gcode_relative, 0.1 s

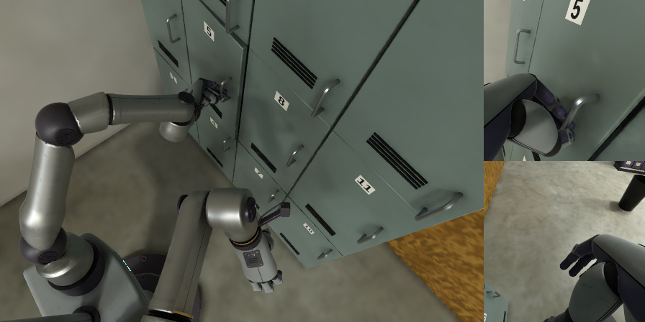R 477 -162 1121, 38 6 -92, -39 -89 -22, 77, tips 17 5 137, 27 99 138, 6 98 138, -16 99 134. L 678 333 996, 79 -17 -59, -21 -98 0, 0, tips 17 -44 136, 23 -57 137, 5 -63 138, -12 -57 133. Camera 325 -173 1931, 27 27 -92, 82 -58 6

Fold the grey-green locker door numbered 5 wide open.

T1 G91 G1 X4.6 Y-1.6 Z1.2 A-1.0 B-0.3 C2.2 S55.2
T1 M100 (thumb) 0.0 3.9 0.0
T1 M100 (index) -0.3 -4.5 0.2
T1 M100 (middle) 0.0 -3.8 0.0
T1 M100 (ring) 0.3 -3.9 0.0
T2 G91 G1 X-16.2 Y3.5 Z0.3 A-0.2 B-0.6 C-2.9 S0.0
T2 M100 (thumb) 0.2 -1.5 -0.8
